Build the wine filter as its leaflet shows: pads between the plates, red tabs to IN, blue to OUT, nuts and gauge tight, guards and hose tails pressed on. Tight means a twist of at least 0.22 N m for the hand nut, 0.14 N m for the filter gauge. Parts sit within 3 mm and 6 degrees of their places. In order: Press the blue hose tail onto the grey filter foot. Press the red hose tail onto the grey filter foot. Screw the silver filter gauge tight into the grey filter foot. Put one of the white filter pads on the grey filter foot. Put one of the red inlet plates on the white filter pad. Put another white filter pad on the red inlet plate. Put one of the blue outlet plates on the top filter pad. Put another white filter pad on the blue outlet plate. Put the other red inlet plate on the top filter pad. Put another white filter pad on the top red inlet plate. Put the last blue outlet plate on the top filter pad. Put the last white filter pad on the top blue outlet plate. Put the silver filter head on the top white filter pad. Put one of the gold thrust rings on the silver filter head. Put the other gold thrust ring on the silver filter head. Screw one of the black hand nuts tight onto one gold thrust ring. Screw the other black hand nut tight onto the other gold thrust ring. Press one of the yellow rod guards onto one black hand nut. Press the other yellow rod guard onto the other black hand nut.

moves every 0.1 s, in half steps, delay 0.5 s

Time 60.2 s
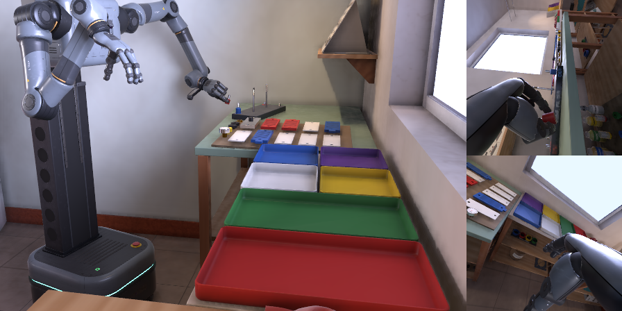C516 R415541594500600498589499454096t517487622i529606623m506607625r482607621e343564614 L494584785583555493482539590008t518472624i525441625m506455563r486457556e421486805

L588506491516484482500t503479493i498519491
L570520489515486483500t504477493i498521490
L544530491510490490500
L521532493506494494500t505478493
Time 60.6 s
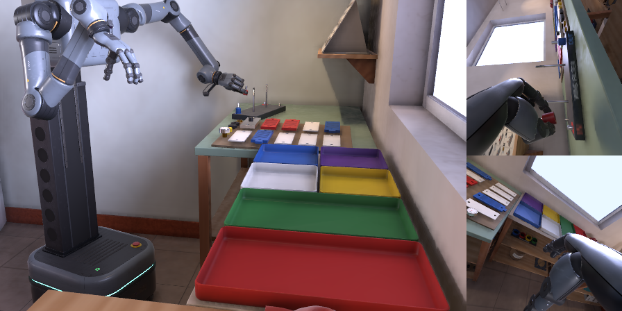C516 R415541594500600498589499454096t517487622i529606623m506607625r482607621e343564614 L516577788590543509475533591007t518472624i525441625m506455563r486457556e422489804

L507524496
L500516497t505481494i499518492
L499508499t504487497i499512496
L500504500t504490497i499510496
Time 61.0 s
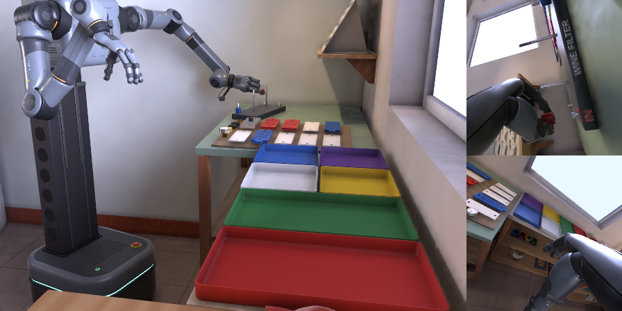C516 R415541594500600498589499454096t517487622i529606623m506607625r482607621e343564614 L532580787592531522469527591006t516471624i525442625m506455563r486457556e426502803

hold
hold
hold
hold
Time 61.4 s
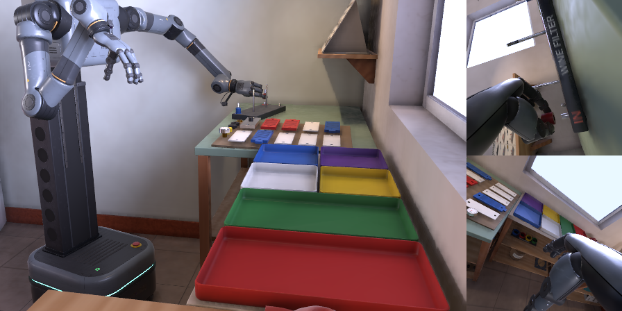C516 R415541594500600498589499454096t517487622i529606623m506607625r482607621e343564614 L533584786593530523469527591007t517472624i525442625m506455563r486457556e426506802

hold
L499500499e487510507
Le477516511
Le473522512
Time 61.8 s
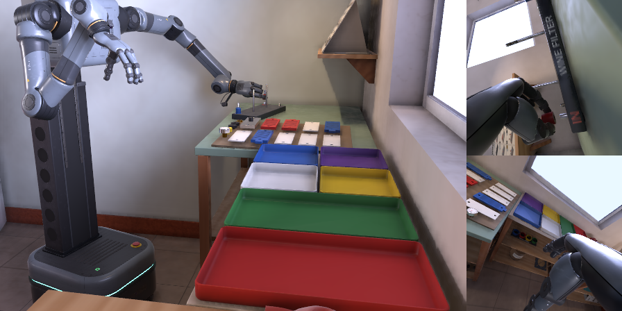C516 R415541594500600498589499454096t517487622i529606623m506607625r482607621e343564614 L533584786593530523469527591008t518472624i525442624m506455563r486457556e426507802

Le474526511
Le473526509
Le474526508
Le473528506
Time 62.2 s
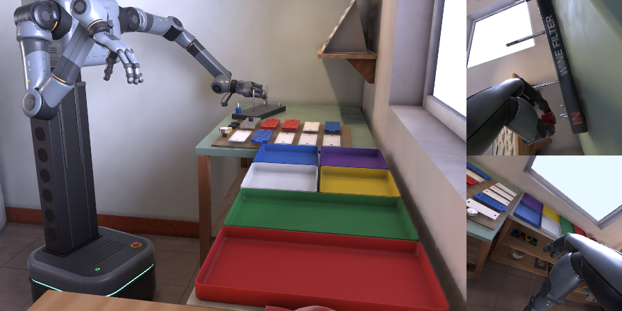C516 R415541594500600498589499454096t517487622i529606623m506607625r482607621e344564614 L533584786593530523469526591008t518472624i525442624m506455563r486457556e424509803

Le472532505
Lt501488498e473532504
Le473532501
Le475532499
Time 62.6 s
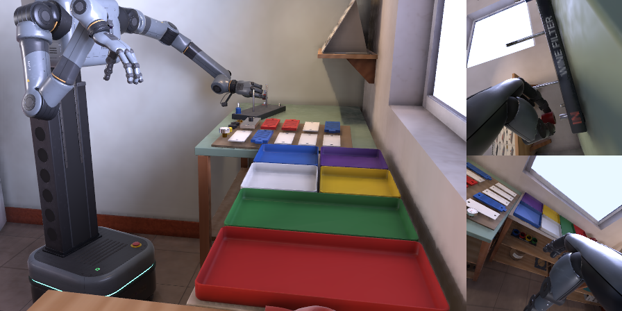C516 R415541594500600498589499454096t517487622i529606623m506607625r482607621e344564614 L533584786593530523469526591008t518472624i525442624m506455563r486457556e418514805

Le476532498
Le477532497
Le479530495
hold
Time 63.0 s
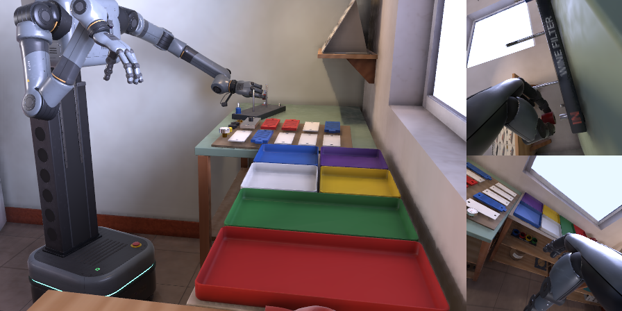C516 R415541594500600498589499454096t517487622i529606623m506607625r482607621e344564614 L533584786593530523469527591008t517472624i525442624m506455563r486457556e412521806

Le494508497
L500500500
hold
hold
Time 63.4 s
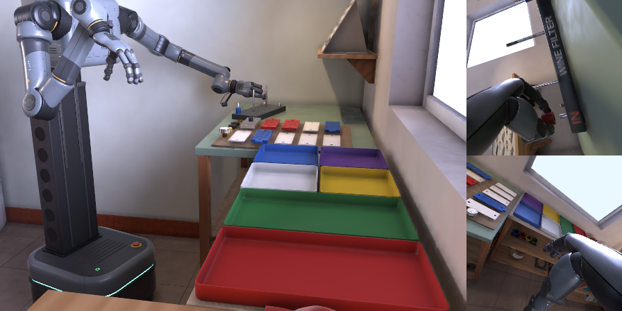C516 R415541595500600498589499454096t517487622i529606623m506607625r482607621e344564614 L533584786593530523469527591007t516472624i525442624m506455563r486457556e407528805

L501504499501500499500
L503510500502500496500
L503512500
L500508500e507502499
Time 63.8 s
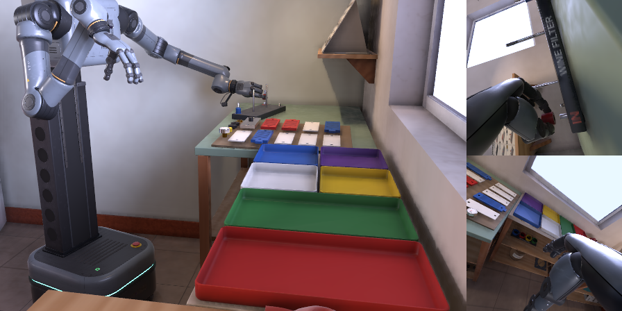C516 R415541594500600498589499454096t517487622i529606623m506607625r482607621e343564614 L533584786593530523469527591007t516472624i525442624m506455563r486457556e407529805

L499506499e507494502
L499506501e508494500
L499508501t504489497
L500506500
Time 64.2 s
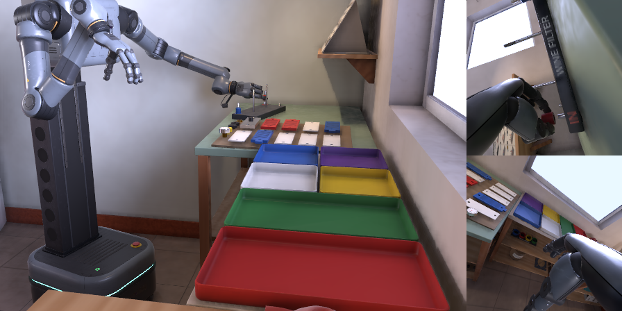C516 R415541594500600498589499454096t517487622i529606623m506607625r482607621e343564614 L533586786593528523469527591007t516472624i525442624m506455563r486457556e407530804

L500504500
hold
L500500500
hold
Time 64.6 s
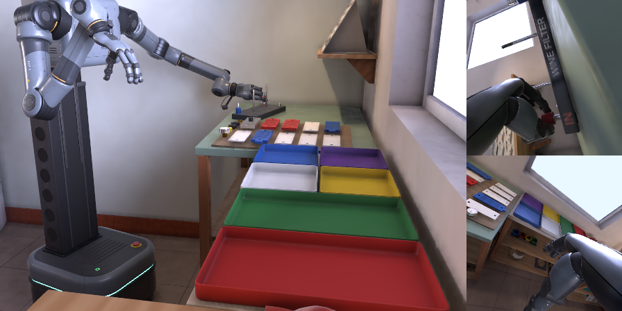C516 R415541594500600498589499454096t517487622i529606623m506607625r482607621e344564614 L533587786593528523469526591007t516472624i525442624m506455563r486457556e409530804

Lt502487497i499512496
L500504500t502485496i499513495
L500508500e509498497
L500510500e511496497
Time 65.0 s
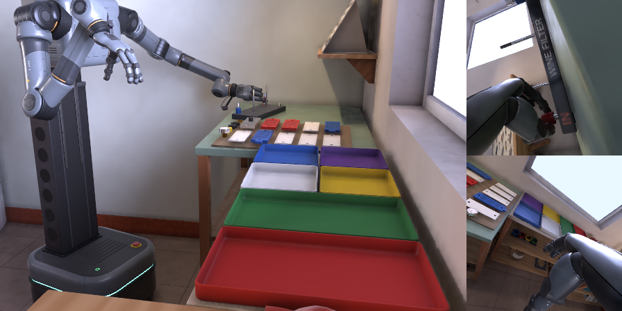C516 R415541594500600498589499454096t517487622i529606623m506607625r482607621e344564614 L533588786593528523469527591008t517472624i525441624m506455563r486457556e409530803

L500510500i499514495e509498497
L500508500e509500497
L501506499e509500497
L500510500e509500497
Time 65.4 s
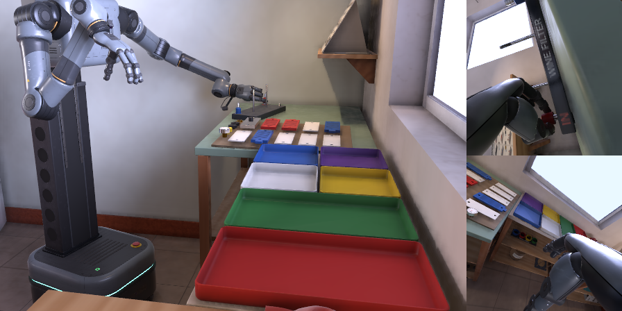C516 R415541594500600498589499454096t517487622i529606623m506607625r482607621e344564614 L533589786593528523469527591007t517472624i525442625m506455563r486457556e410530803

L500510500500500500500t505484496i499515494e509500497
Lt505481495i498518492
Lt505478494i498520491
Lt506475492i498522489
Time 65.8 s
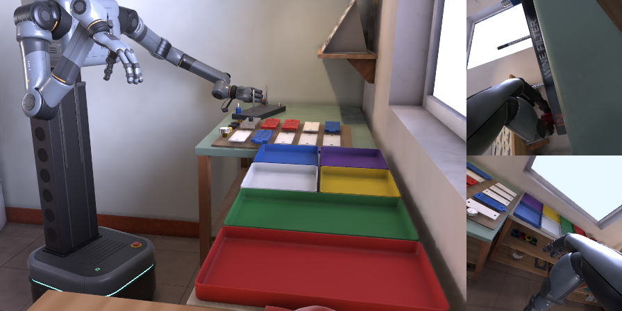C516 R415541594500600498589499454096t517487622i529606623m506607625r482607621e344564614 L533590786593528523469527591007t516472624i524442625m506455563r486457556e411529802

Lt507473490i498525487
Lt507474491i498524488
L500502500t506480494i498519492
L500498500t506484496i499515494
